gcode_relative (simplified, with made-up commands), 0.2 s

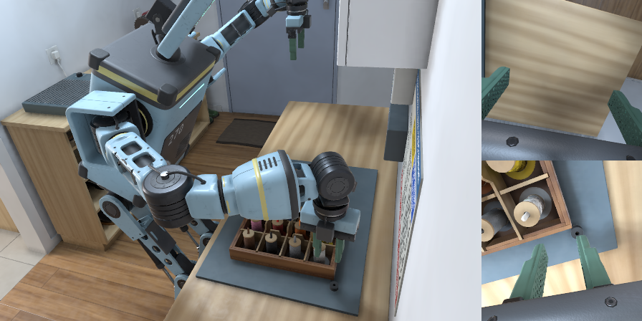R 620 -345 97, 0 0 -100, 99 -10 0, 33. L 401 344 308, 0 0 -100, 0 100 0, 110. Base. Camera 700 -957 751, -33 77 -55, 94 33 -9

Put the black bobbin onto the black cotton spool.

T1 G91 G1 X12.5 Y-14.8 Z-17.2 A0.0 B0.1 C-0.9 S33.5
